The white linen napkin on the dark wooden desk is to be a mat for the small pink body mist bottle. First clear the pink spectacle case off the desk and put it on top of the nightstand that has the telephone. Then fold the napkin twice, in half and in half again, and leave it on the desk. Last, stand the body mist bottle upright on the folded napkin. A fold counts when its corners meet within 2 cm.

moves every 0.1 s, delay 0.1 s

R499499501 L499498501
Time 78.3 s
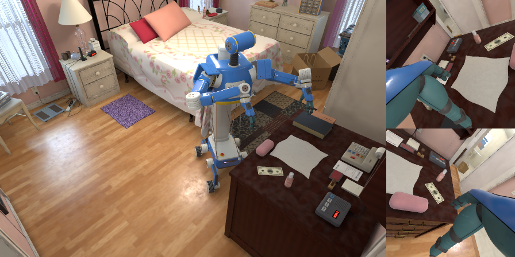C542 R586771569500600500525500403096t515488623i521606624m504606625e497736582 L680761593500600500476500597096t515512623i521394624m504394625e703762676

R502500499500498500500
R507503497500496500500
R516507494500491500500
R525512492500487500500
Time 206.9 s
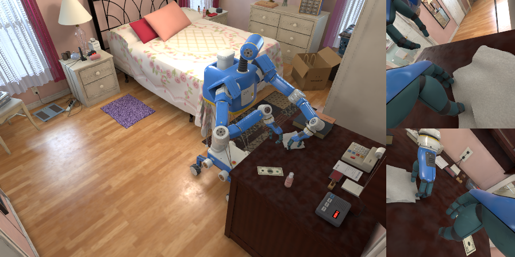C542 R630797556500600500570500428034t515522625i521571625m504572625e539772540 L670822563500600500597500526052t515487624i521420626m504420625e687775647

L500502501500500500500
hold
hold
Lt500495500i500505500m500505500
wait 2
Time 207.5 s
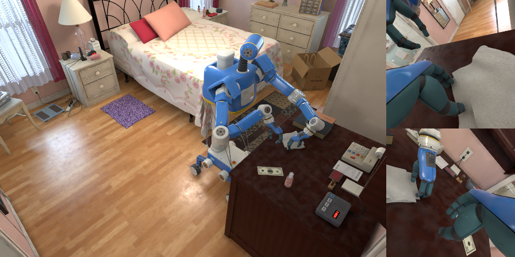C542 R630797556500600500570500428034t515522625i521571625m504572625e539772540 L669822563500600500597500526049t515486624i521422626m504422625e687775646

Lt500499500i500501500m500501500
Lt500494500i500504500m500501500
Lt501491499i500506499m500502499
hold
Lt501492499i500505499m500503500
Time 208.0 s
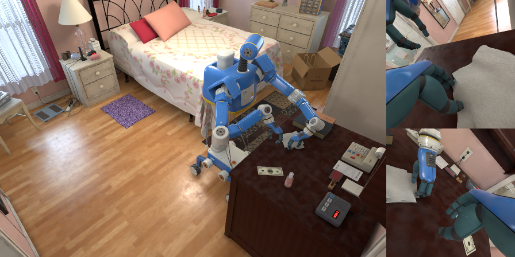C542 R630797556500600500570500428034t515522625i521571625m504572625e539772540 L669822563500600500597500526039t515481624i521428625m504426625e687775646

Lt500496500i500502500
Lt500498500
Lm500502500
Lt500498500i500501500m500502500
Lt500495500i500503500m500503500
Lt500494500i500504500
Lt500494499i500504500m500503500
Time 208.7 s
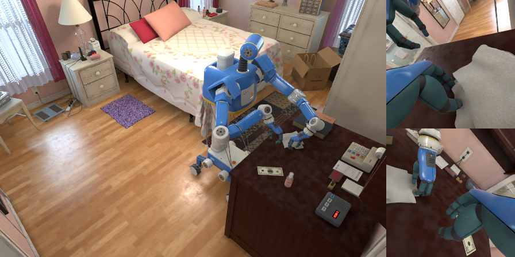C542 R630797556500600500570500428034t515522625i521571625m504572625e539772540 L670822563501600500597500526032t515477624i521431625m504429625e687775646

Lt500494499i500504500m500503500
Lt500495499i500504499m500503499
Lt500496499
Lt500497500i500503500m500502500
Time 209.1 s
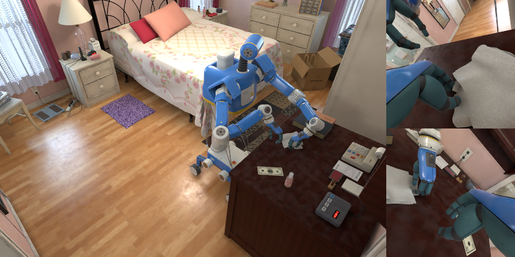C542 R630797556500600500570500428034t515522625i521571625m504572625e539772540 L669822563500600500597500526021t515471623i521436625m504433625e687775646

hold
Lt500498500m500502500
Lt500497500i500502500m500503500
Lt500496500i500502500
Li500502500m500502500
Lt500497500i500503500m500502500
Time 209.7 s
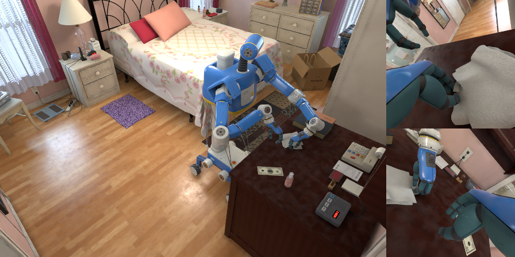C542 R630797556500600500570500428034t515522625i521571625m504572625e539772540 L669822563500600500597500526014t515467623i521439625m504437625e687775646

Lt500497499i500503499m500502500
Lt501497499i500503499m500503500
Lt501497499
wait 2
Lt500498500i500502500
hold
Lm500501500
Lt500498500
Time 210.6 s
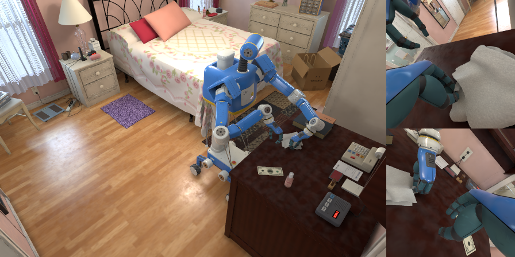C542 R630797556500600500570500428034t515522625i521571625m504572625e539772540 L669822563500600500597500526005t515463623i521444624m504441624e687775646

Li500502500
Lt500498500m500501500
Lt500498500m500502500
Lt500497500i500502500
hold
Lt500497499i500503499m500501500
Lt501496499m500502500
Lt501492497i500506498m500503499
Lt501489496i500508497m500504498
hold
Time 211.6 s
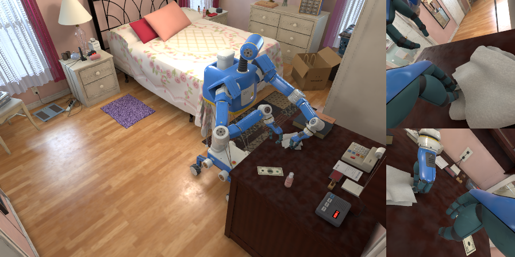C542 R630797556500600500570500428034t515522625i521571625m504572625e539772540 L669822563500600500597500526000t515460623i521446624m504446624e687775646

hold
Lm500501500
L501500502
L502494502
L503486502
L505478502t501491497
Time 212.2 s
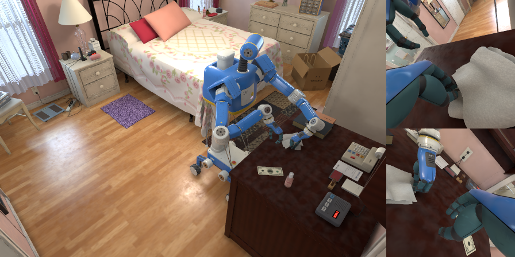C542 R630797556500600500570500428034t515522625i521571625m504572625e539772540 L670822563500600500597500526000t516458622i522446624m504449623e687775647

L507474503
L510472504500497500500
L514470505500494500500i499508497
L519471506500491500500e512486508
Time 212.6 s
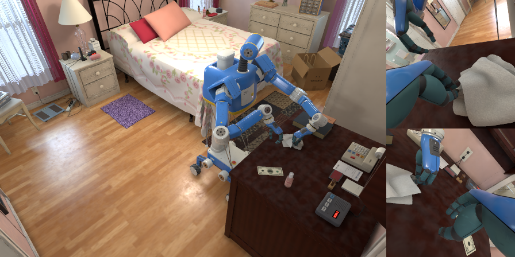C542 R630797556500600500570500428034t515522625i521571625m504572625e539772540 L672814564500600500596500526000t516458622i522446624m504449623e689771647

L522472507500490500500t501491497e513485512
L523472507500489500500m500501500
L522472507500490501500
L519476506500491500500
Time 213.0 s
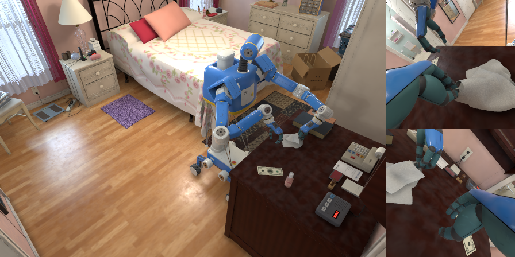C542 R630797556500600500570500428034t515522625i521571625m504572625e539772540 L681801566500600500592500540000t516457622i522446624m504449623e694765652

L515482505500493500500i498509497
L508488503m500501500
L503495502t501490496
Li500510497
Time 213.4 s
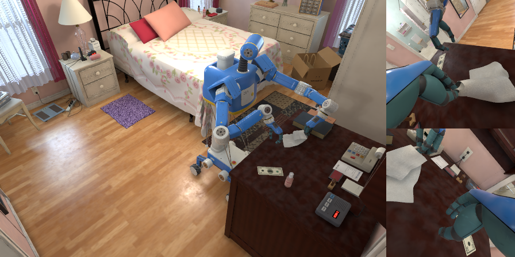C542 R630797556500600500570500428034t515522625i521571625m504572625e539772540 L687794567500600500587500549000t515458623i521446625m504449623e697762654

hold
Li500510496m500501499
Lt502489496m500502500
hold
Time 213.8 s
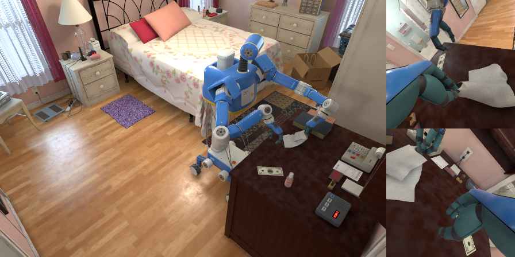C542 R630797556500600500570500428034t515522625i521571625m504572625e539772540 L688794567500600500587500549000t515458623i522447625m504449623e697762654

hold
Lm500501499
Rt500499500
R501499502500502500500t500493500i500507500m500507500
R504500504500505500500
R509502506500509500500
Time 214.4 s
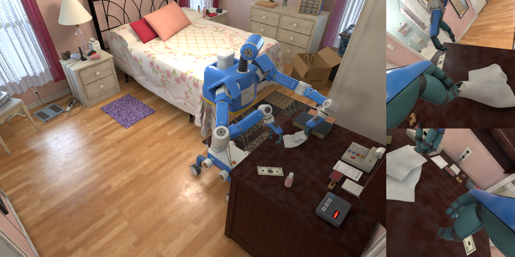C542 R630798557500600500569500427041t515519625i521575625m504575625e540773540 L688794567500600500587500549000t515457623i522447625m504450623e697762654

R513504508500514500500
R516505511500517500500e536505501
R517505512500518500500e539498501
R517505512500519500500e539494501
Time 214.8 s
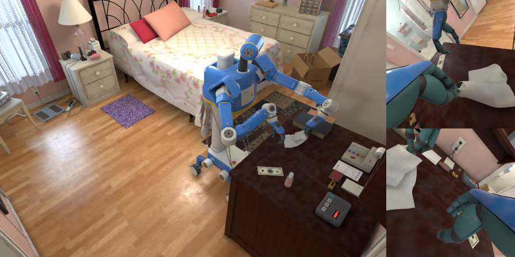C542 R636800560500600500553500415048t515516625i521578625m504579625e551776541 L688794567500600500587500549000t515457623i522447625m504450623e697762654

R517505512500519500500e538488500
R517505512500519500500e539474498
R517505512500519500500e539463497
R517505511500519500500e538462500
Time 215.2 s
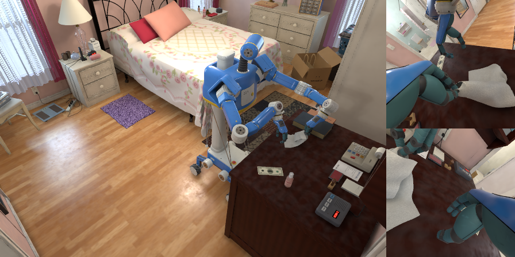C542 R642802564500600500531501405048t515516625i521578625m504579625e567770541 L688794567500600500587500549000t515457623i522447625m504450623e697762654

R516505511500519499500e537467505
R516505510500520499500e535473508
R515507510500519500500e533480511
R518513511500515500500e533484514
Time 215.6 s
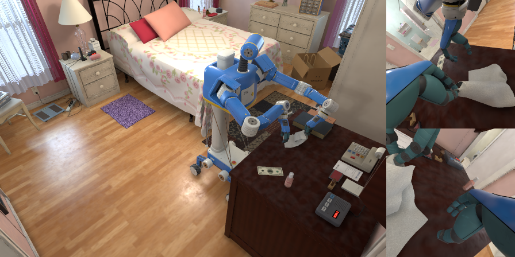C542 R650805568500600500500500400048t515516625i521578625m504579625e582756542 L688794568500600500587500549000t515457623i522447625m504450623e697762654

R523521513500509500500e533488517
R522522511500504500500e528489516
R517519508e521490513
R509511504e511493507
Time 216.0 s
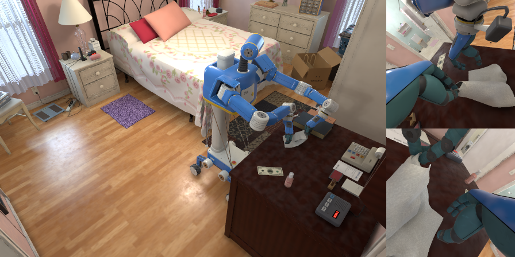C542 R658814573499600500488499401048t515516625i521578625m504579625e595750549 L688794568500600500587500549000t515457623i522447625m504450623e697762654

R503504502
hold
hold
hold
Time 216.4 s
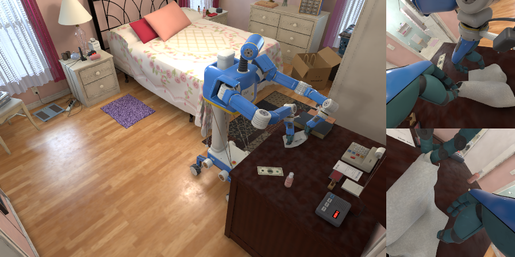C542 R660816573499600500489500401048t515516625i521578625m504579625e599749551 L688794568500600500587500549000t515457623i522447625m504450623e697762654

hold
R499499501t500501500i500499500m500499500
R499503501
R499507501e503498502
R499510501e503497502
R499510501e503497502
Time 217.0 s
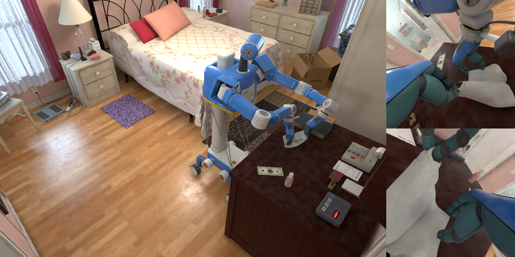C542 R660818574499600500489500401046t515516625i521578625m504578625e599749551 L688794568500600500587500549000t515457623i522447625m504450623e697762654

R498510502e501501501
R498508501e502504502
R499504501e501503501
hold
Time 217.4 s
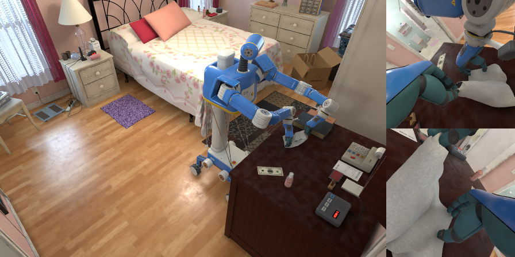C542 R660822574500600500489500401046t515516625i521578625m504578625e600749552 L688794568500600500587500549000t515457623i522447625m504450623e697762654

R499502500
hold
Rt500500499
Rt500505500i500495500m500495500
hold
Ri500495500m500495500
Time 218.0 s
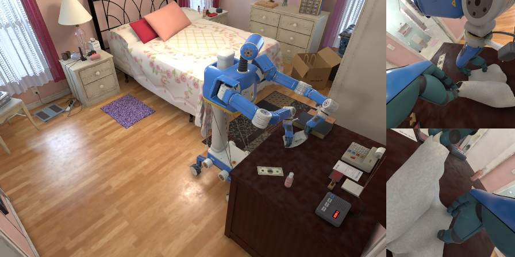C542 R660822574500600500489500401045t515517624i521577625m504577625e600749552 L688794568500600500587500549000t515457623i522447625m504450623e697762654

Ri500498500m500499500
Rt501508498i500496499m500498499
Rt501510498i500495499m500498499
hold
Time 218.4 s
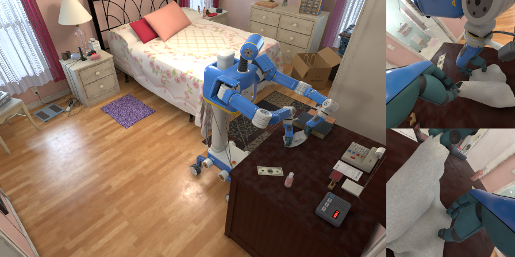C542 R660822574500600500489500401037t515520624i521572625m504572625e600749552 L688794568500600500587500549000t515457623i522447625m504450623e697762654

Rm500498500
Ri500498500
hold
Rt500499501i500499501
Rt500500501
Rt500502500i500497500m500498500
Rt500504499i500496499m500497500
